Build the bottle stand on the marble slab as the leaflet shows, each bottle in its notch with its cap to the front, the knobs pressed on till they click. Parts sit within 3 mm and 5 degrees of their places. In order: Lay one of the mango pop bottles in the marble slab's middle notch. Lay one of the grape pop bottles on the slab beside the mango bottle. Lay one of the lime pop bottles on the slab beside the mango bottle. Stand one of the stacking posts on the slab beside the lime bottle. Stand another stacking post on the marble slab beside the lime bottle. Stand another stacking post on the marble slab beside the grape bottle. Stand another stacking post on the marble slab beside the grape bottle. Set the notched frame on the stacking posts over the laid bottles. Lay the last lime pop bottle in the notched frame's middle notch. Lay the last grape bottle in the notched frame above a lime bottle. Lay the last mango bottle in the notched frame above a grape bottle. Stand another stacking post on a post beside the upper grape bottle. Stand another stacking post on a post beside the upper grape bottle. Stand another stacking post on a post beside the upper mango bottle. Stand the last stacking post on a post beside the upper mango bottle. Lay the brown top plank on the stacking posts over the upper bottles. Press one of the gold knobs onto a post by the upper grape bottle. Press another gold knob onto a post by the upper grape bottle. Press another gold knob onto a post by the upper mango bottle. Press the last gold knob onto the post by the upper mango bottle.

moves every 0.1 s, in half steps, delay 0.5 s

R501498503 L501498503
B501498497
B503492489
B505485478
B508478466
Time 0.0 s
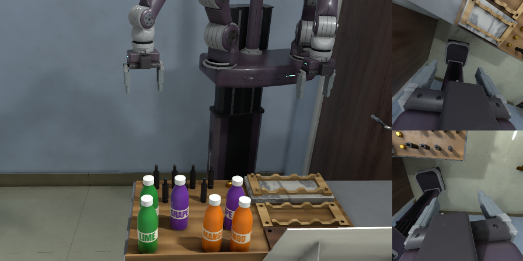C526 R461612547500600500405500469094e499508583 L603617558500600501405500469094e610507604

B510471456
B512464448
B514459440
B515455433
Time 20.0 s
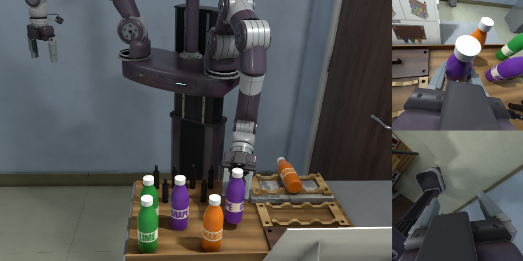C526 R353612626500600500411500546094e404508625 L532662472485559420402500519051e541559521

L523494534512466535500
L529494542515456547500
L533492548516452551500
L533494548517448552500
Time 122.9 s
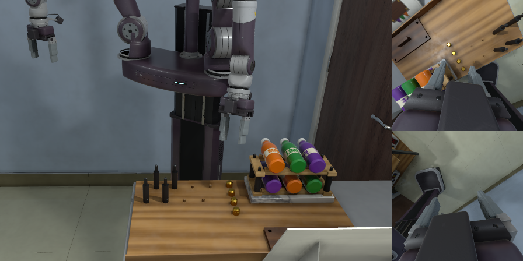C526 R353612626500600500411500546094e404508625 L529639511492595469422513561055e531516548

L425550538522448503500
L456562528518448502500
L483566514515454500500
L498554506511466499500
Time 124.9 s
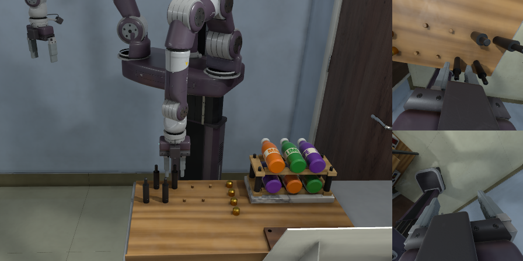C526 R352612626500600500411500546094e404508625 L489675519501600501400501494038e494548529

hold
hold
hold
hold
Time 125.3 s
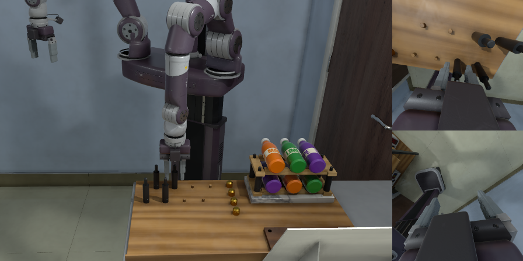C526 R352612626500600500411500546094e404508625 L489677519501600501400501494038e494550529

hold
L502480501
L502462501
L503466503
L503478503
L502488501
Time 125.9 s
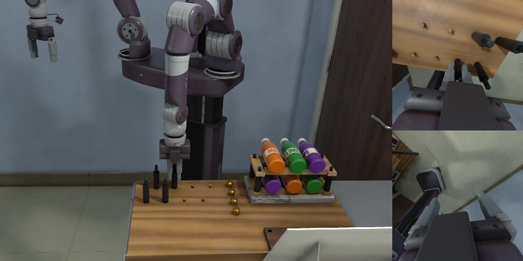C526 R352612626500600500411500546094e404508625 L489677519501600501400501494019e494550529

hold
hold
hold
hold
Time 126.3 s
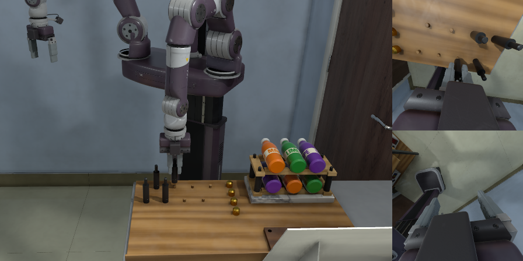C526 R352612626500600500411500546094e404508625 L489671520501600501400501494019e495545531

L504498501
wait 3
L506476500
L513450500
L534430500
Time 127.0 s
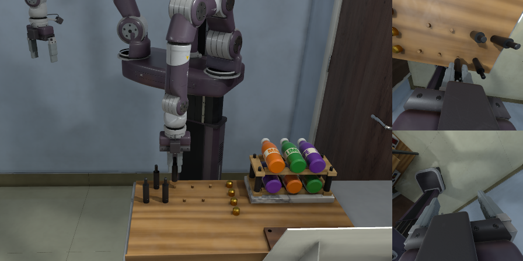C526 R352612626500600500411500546094e404508625 L489670520501600501400501494019e496544531

L557422499
L581434496
L599452493
L607462493
L609468492
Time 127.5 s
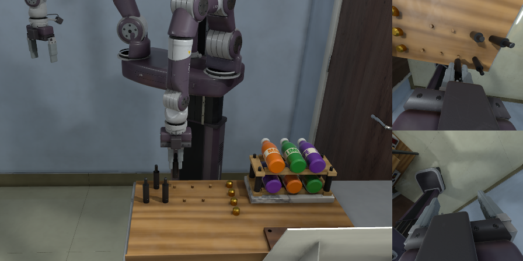C526 R352612626500600500411500546094e404508625 L490665519501600500400501494019e498539533

L611470493
L611470495
L611468495
L611468493
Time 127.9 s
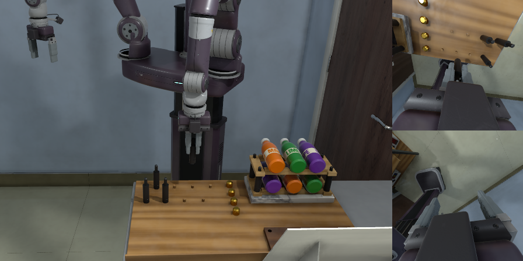C526 R352612626500600500411500546094e404508625 L505651518500600501400500494019e512526537

L611468493
L609470494
L609470492501498496500
L609470492
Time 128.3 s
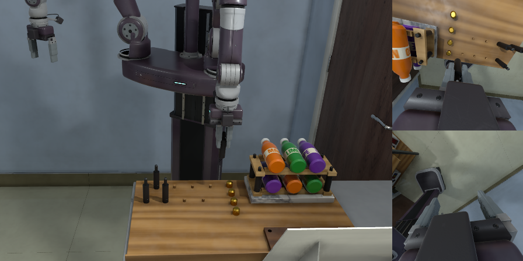C526 R353612626500600500411500546094e404508625 L528644516499600501400499494019e528520540

L609468494
L609468494
L609470494
L609470494
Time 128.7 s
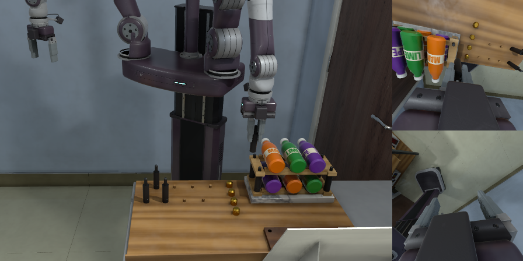C526 R353612626500600500411500546094e404508625 L549638515499600500400499494019e540517545

L609474492
L607486492
L599518491501500498500
L586550493
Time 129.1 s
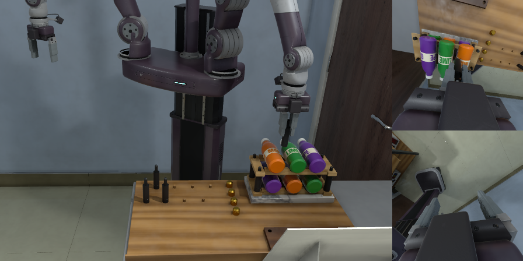C526 R353612626500600500411500546094e404508625 L575630513499600500400499493019e551517547

L558572495
L528578498
L510564501
L502542501
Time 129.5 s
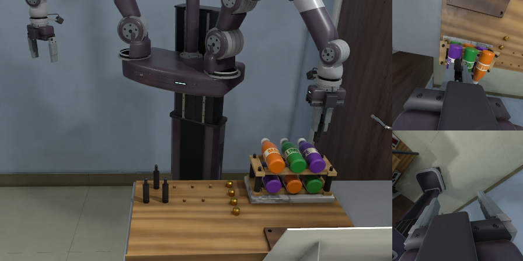C526 R353612626500600500411500546094e404508625 L599626511499600501400499493019e562520546

L497520501
L497506501
hold
hold
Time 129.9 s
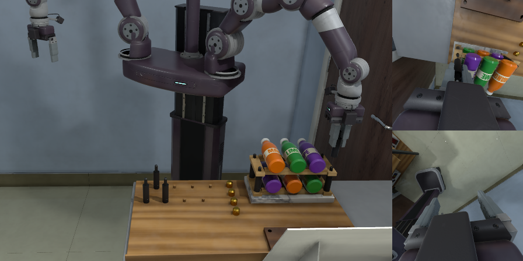C526 R353612626500600500411500546094e404508625 L611640510499600501400499493019e573533541

L500498500
hold
L498498499
hold
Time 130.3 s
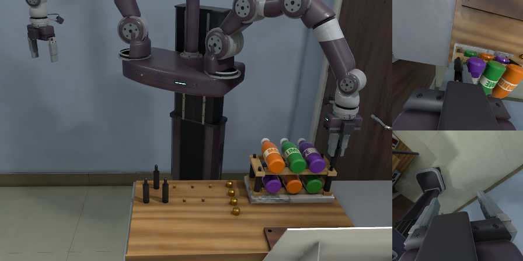C526 R353612626500600500411500546094e404508625 L612646510500600501400500493019e575536540

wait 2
L497498501
L496498499
L496502499
L497506501
